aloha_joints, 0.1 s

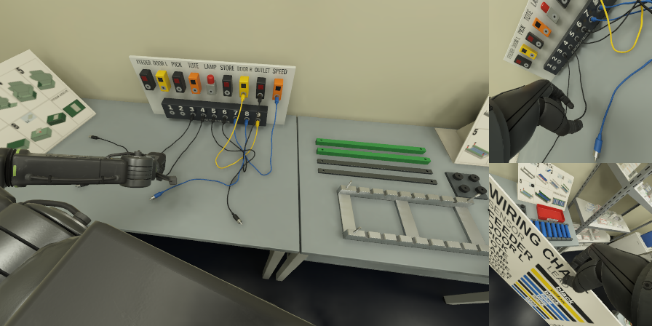R joints 42 112 -43 65 108 -72 -7, 288 -726 1273, -16 11 -98, 83 -52 -19, 0, tips 12 34 104, 17 44 105, 3 43 104, -11 41 102, -23 41 91. L joints -9 85 -36 124 9 -60 90, 363 422 945, -3 18 -98, -92 -39 -4, 14, tips 13 -20 105, 13 -58 106, 5 -37 62, -8 -34 56, -18 -33 50. Torso joints 872. Base. Head 23 54. Camera 119 27 1532, 53 23 -81, 39 -92 0
[-0.152, 1.486, -0.627, 2.158, 0.161, -1.044, 1.576, 0.18, 0.013, -0.020, 0.105, 0.013, -0.058, 0.106, 0.005, -0.037, 0.062, -0.008, -0.034, 0.056, -0.018, -0.033, 0.050, 0.728, 1.961, -0.752, 1.139, 1.890, -1.253, -0.124, 0.00, 0.012, 0.034, 0.104, 0.017, 0.044, 0.105, 0.003, 0.043, 0.104, -0.011, 0.041, 0.102, -0.023, 0.041, 0.091, 0.872, 0.000, 0.000, 0.000, 0.400, 0.951]

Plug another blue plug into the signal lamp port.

[-0.231, 1.478, -0.648, 2.138, 0.101, -1.083, 1.893, 0.17, 0.013, -0.020, 0.105, 0.012, -0.058, 0.106, 0.005, -0.036, 0.063, -0.009, -0.034, 0.056, -0.018, -0.032, 0.050, 0.728, 1.962, -0.750, 1.141, 1.890, -1.254, -0.123, 0.00, 0.012, 0.064, 0.087, 0.016, 0.021, 0.092, 0.003, 0.038, 0.101, -0.010, 0.038, 0.101, -0.023, 0.040, 0.091, 0.872, 0.000, 0.000, 0.000, 0.400, 0.951]
